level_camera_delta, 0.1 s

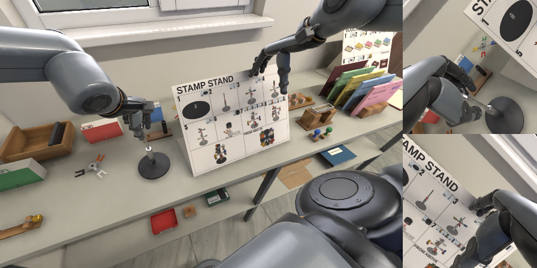R 196 243 457, 0 100 0, -49 0 87, 96, tips 17 -13 122, 29 106 124, 6 107 125, -18 107 121. L -164 330 337, 0 100 -1, 1 -1 -100, 27, tips 17 -25 124, 25 -68 125, 6 -69 125, -13 -40 66. Base. Camera 510, 0 72 70, 100 0 0

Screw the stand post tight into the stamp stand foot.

R501500500 L502499501501457501499t500500500i500500500m500500500r500500500 B500500500
